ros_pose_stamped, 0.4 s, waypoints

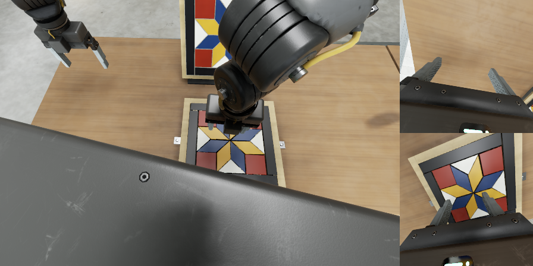R 320 -4 93, 11 2 -99, 13 -99 0, 71. L 435 462 86, 0 0 -100, 20 -98 0, 110. Base. Head 14 66. Camera 108 15 508, 39 10 -91, 24 -97 0
right_pose: {position: {x: 0.3203, y: -0.0036, z: 0.0931}, orientation: {x: -0.997, y: -0.063, z: -0.054, w: 0.006}}
right_gripper: {position: 0.0709}
left_pose: {position: {x: 0.4349, y: 0.4620, z: 0.0857}, orientation: {x: 0.995, y: 0.099, z: 0.000, w: 0.001}}
left_gripper: {position: 0.1099}
base: {forward: 0.0000, left: 0.0000, turn_left: 0.000}
head: {pan: 0.246, tilt: 1.153}

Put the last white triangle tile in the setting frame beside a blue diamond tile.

right_pose: {position: {x: 0.3542, y: -0.0871, z: 0.0938}, orientation: {x: -0.999, y: -0.028, z: -0.044, w: 0.003}}
right_gripper: {position: 0.0931}
left_pose: {position: {x: 0.4348, y: 0.4618, z: 0.0861}, orientation: {x: 0.995, y: 0.099, z: 0.000, w: 0.000}}
